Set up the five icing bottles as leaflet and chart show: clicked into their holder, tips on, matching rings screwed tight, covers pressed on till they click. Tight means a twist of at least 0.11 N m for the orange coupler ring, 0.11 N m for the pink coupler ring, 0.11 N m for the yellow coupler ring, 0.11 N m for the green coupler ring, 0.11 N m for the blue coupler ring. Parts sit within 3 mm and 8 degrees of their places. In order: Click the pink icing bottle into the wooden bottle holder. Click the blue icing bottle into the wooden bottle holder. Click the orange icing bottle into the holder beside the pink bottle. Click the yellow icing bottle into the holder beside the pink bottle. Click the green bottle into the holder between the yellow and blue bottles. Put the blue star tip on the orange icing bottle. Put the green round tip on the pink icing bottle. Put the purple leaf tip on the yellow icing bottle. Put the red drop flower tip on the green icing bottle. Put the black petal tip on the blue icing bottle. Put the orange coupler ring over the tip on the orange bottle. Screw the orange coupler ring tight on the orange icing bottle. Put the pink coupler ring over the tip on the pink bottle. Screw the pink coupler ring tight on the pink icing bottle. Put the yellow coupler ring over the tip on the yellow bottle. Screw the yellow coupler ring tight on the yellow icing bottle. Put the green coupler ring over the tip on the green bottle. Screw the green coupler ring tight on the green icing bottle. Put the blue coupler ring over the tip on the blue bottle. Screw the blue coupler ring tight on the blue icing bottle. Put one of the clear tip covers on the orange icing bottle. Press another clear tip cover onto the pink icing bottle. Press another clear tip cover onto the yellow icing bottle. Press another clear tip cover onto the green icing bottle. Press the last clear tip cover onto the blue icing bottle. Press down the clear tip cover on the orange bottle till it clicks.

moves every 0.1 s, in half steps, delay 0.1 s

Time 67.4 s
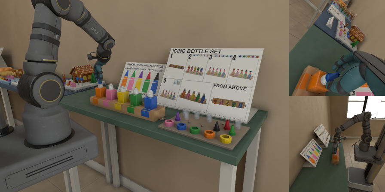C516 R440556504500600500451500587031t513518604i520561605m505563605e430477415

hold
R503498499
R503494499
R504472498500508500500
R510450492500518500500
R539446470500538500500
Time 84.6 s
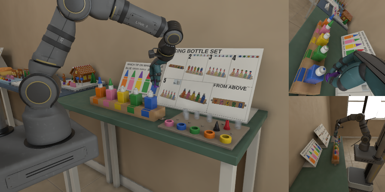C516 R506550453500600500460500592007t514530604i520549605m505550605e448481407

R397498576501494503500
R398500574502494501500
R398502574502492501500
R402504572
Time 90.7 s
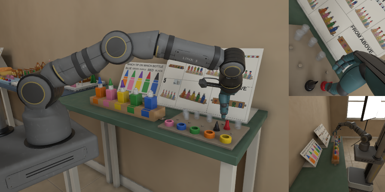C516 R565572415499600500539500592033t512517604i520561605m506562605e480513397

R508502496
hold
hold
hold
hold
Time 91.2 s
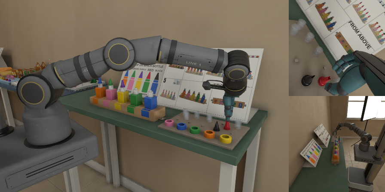C516 R567573413500600501541500591033t512517604i520561605m506562605e482518396

R499498502
R498498503
hold
hold
hold
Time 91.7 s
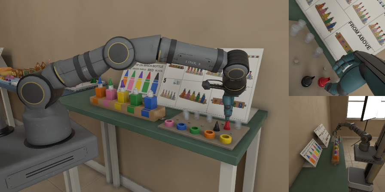C516 R566573414500600501541499591033t512517604i520561605m506562605e481517396

R500516500
R501530498t500503500i500499500m500498500
R501542498t500505500i500496500m500496500
R501542498t500507500i500494500m500493500
R500530500498500499500t500511500i500489500m500489500
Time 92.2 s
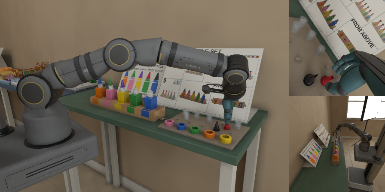C516 R567577414500600501541500591029t512519604i520560605m506560605e482518396

Rt500501500i500500501m499500500
Rt501505499i500499500m500498499
Rt500501500i500497500m500496500
Rt500503501i500494500m500496501
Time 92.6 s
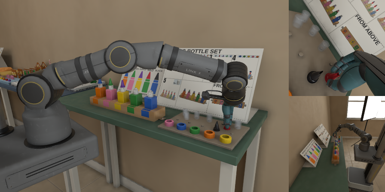C516 R567581414500600500541500591018t513525604i520555605m505555605e482519396

Rt500502501m500496501
Rt500501500i500499500m500499500
Rt500506498i499497499m500496499
Rt501510497i499495498m500495498
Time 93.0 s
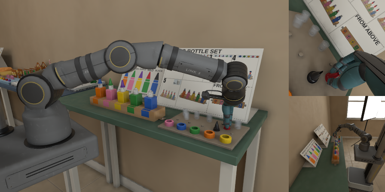C516 R567581414500600500541500591011t513527605i520550606m505550606e482519396

Rt501509497
Rm499494498
hold
Rm500494497
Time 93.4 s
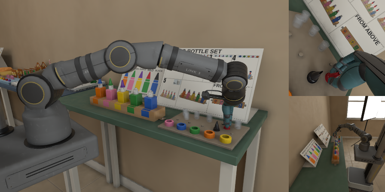C516 R567581414500600500541500591008t513529604i520549605m505550606e482519396

hold
hold
R497474501499498502500
R492448504499494502500i499496499
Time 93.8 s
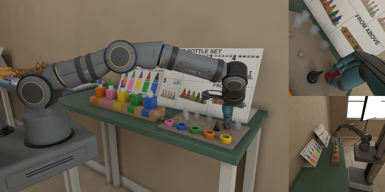C516 R567581414500600500541500591008t513529604i520549605m506549605e482519396

R470424521500486500500t500509498
R444418537500480500500
R416428555500476500500t500509497e445394533
R399442565500474500500
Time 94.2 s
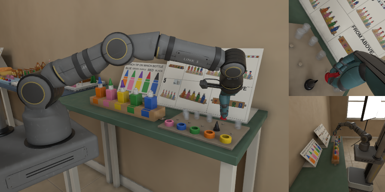C516 R563571416500600500535500594008t513529604i520549605m506549605e479512397

R391452572502472501500t501507498m499495498
R387456574501472503500t501506498
R387456574501472503500
R387458574499472502500
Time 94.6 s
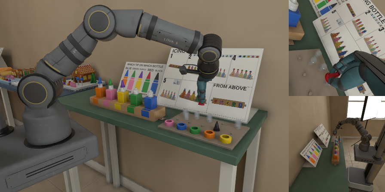C516 R545561428500600500520500598008t512529604i520549605m505549605e467494402

R387458574499472502500
R387458574499472502500t501508498
R387458574501472503500
R388460575501472503500
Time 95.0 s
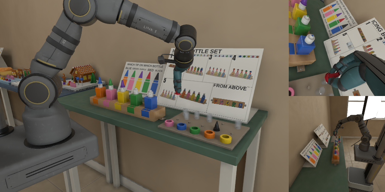C516 R525554440500600500504500600008t512529604i520549605m505549605e454484405

R387470574501472503500
R386480575500472500500t501507498
R386492575500474500500t501506498i500497499
R389502573500474500500
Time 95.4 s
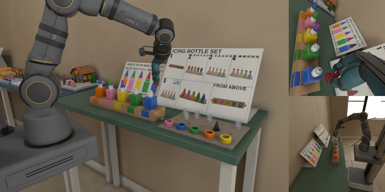C516 R506549453500600500487500599007t512529604i520549605m505549606e441478405

R404514561501478503500t501505498m500496498
R425520549501482503500
R455516528t501506498
Rt501509498i499496499m500495498
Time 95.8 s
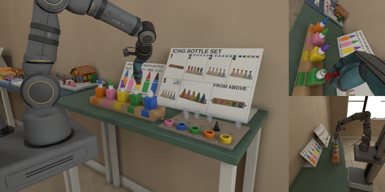C516 R490550463500600500475500597008t512529604i520549605m505549605e434476405

Rm500494497
R502500501
hold
Rt501507498m499495498
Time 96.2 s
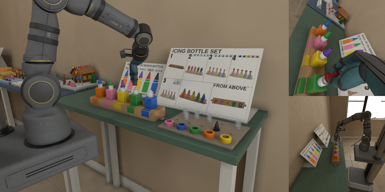C516 R486551466500600500472500596007t513529604i520549605m506549606e434476405

Rt501505499i499497499
Rt501504499i499498499m500496498
R503500499t501503499m500497498
Ri500499500
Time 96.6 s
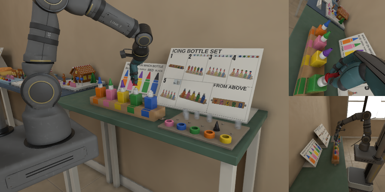C516 R486551466499600500472500596008t513529605i520549605m505549605e434476405

Rt500503499m500498499
Rt500505499i500498500m500497499
Rt500506499i499497499
hold
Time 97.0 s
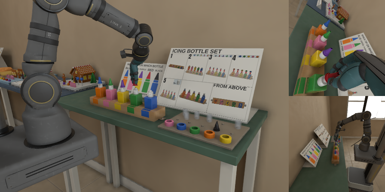C516 R486551466499600500472500596008t513528604i520549606m505549605e434476405

R503502499t500504499
R503508499t501503499i500498499
R503512499t501502499
R502516501i500499500m500498499
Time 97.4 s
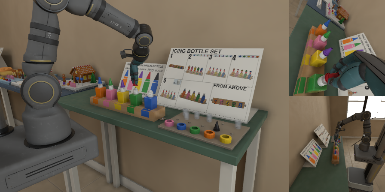C516 R486552466499600500472500596008t512528605i520549605m505549606e434476405

R502516501
R502516501t500505499
R502514501t500502500
Rt500499500i500500499m500499500
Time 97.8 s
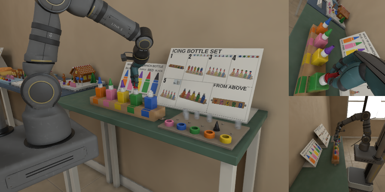C516 R486555466499600500472500596008t513528604i520549606m505549605e435477406

R501506498i500501500m500501500
R501502498t500498500i500502500m500502500
Rt500498500i500503500m500503500
Rt500497500i500503500m500503500
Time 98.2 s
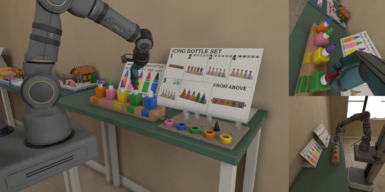C516 R486556466499600500472500596011t513527605i520550605m505550605e436477406

Rt500492500i500509500m500509500
Rt500491500i500510500m500511500
hold
hold
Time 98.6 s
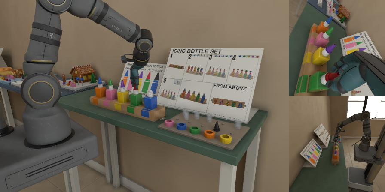C516 R487556466499600500472500596022t513522605i520556605m505556605e436477406

hold
R502498501i500501500
R502492501
R503474499
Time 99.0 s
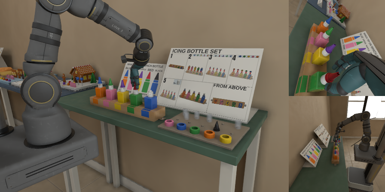C516 R487556466499600500472500596033t512516605i520562605m505562606e436477406

R507454493501502498500
R531448475501504498500
R560456453500506500500
R585482436500506500500
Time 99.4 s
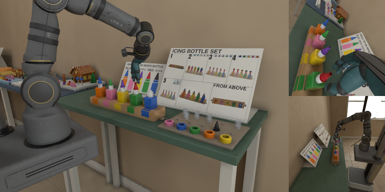C516 R489549464500600500474500596034t512516605i520562605m505562606e434476405

R596506427500506500500
R598526424498506499500
R598534424498508499500
R598540424498508499500
